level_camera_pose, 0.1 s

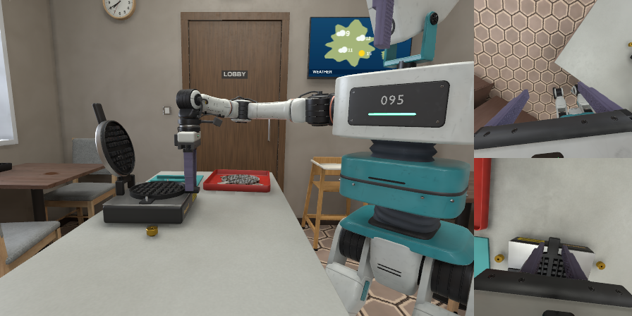R -142 208 792, 0 100 0, -1 0 -100, 46. L 222 -97 282, 0 100 0, -67 0 74, 128. Base. Camera 290, 0 15 99, 100 -1 0
R465552448500600500499500400046 L555476321500600500433500574128 B500500500

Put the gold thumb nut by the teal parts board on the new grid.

R465549448500600500499500400046
